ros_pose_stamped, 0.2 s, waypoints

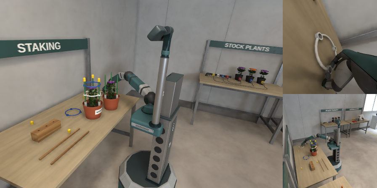R 767 -335 720, 2 -40 -92, 100 5 0, 12, tips 17 27 106, 18 64 108, 6 44 69. Base. Camera -343 1072 1461, 39 -84 -38, -89 -45 9
pose: {position: {x: 0.7673, y: -0.3349, z: 0.7196}, orientation: {x: 0.673, y: 0.711, z: -0.140, w: 0.148}}
gripper: {position: 0.0117}
thumb: {thumb_x: 0.0172, thumb_y: 0.0273, thumb_z: 0.1063}
index: {index_x: 0.0175, index_y: 0.0644, index_z: 0.1079}
middle: {middle_x: 0.0063, middle_y: 0.0437, middle_z: 0.0687}
base: {forward: 0.0000, left: 0.0000, turn_left: 0.000}

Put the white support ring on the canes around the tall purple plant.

pose: {position: {x: 0.7564, y: -0.3212, z: 0.7187}, orientation: {x: 0.756, y: 0.646, z: -0.083, w: 0.071}}
gripper: {position: 0.0094}
thumb: {thumb_x: 0.0170, thumb_y: 0.0284, thumb_z: 0.1056}
index: {index_x: 0.0175, index_y: 0.0616, index_z: 0.1069}
middle: {middle_x: 0.0063, middle_y: 0.0437, middle_z: 0.0691}
